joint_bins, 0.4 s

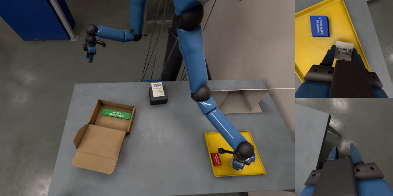R joints 2 0 120 1 -96 -2, 505 -230 129, 41 0 -91, 0 -100 0, 40. L joints 91 33 57 -12 -69 30, 24 843 43, -20 36 -91, 87 49 0, 53. Torso joints 702. Base. Camera 497 605 894, -24 -39 -89, -87 49 2

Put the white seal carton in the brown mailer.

128 128 128 128 128 128 108 119 94 200 138 92 115 117 128 128 128 128
